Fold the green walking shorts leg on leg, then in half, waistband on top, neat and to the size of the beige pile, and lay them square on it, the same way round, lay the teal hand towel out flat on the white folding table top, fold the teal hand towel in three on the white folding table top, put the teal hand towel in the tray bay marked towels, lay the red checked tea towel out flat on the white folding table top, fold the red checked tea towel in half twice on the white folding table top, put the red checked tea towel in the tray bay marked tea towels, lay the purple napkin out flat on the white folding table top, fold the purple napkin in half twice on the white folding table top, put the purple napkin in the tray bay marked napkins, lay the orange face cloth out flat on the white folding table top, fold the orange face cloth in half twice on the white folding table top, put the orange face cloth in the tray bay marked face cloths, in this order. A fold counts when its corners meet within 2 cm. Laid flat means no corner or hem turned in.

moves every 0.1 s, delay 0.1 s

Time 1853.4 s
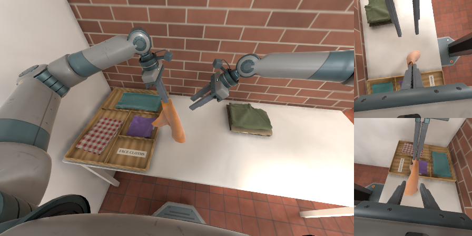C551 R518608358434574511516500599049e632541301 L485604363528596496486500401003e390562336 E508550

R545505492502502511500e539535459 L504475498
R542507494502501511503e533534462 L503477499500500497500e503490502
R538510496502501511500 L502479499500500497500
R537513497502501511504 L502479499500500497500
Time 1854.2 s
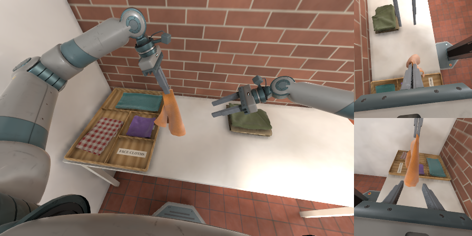C551 R542615356419557515518500598064e649561280 L487593363533594496486500401003e390558337 E508550

R533532493503501511500e509536473 L502484498500500498500
R532533494503501510500 L502486498500500497500
R527531495502501509500 L501488498
R520526497502501507500 L500489499
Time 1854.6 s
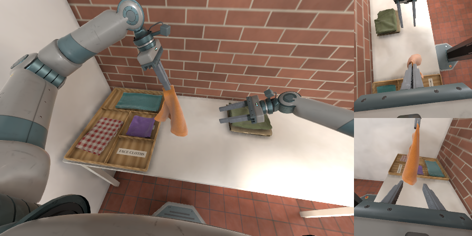C551 R553625354413546518520500598068e653574269 L488586363536593495486500401003e391555337 E508550

R512517497501501505500
R505509498501501503505 L499496499500500499500
hold
R499500499500500500496
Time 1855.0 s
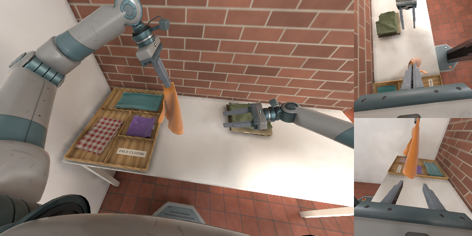C551 R558630354411541519521500598074e653578267 L489584363537593495486500401003e391554337 E508550

hold
hold
hold
hold
